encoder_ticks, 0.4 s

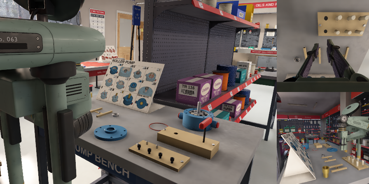R joints -108 107 67 107 -114 -106 -5, 495 332 114, 0 0 -100, 0 100 0, 24. Torso joints 593. Base. Camera -161 -561 399, 78 58 -24, 61 -79 3
817,3261,2811,3266,754,845,1985,24,593,0,0,2048

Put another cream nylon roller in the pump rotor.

752,3245,2881,3253,802,894,2092,24,595,0,0,2048
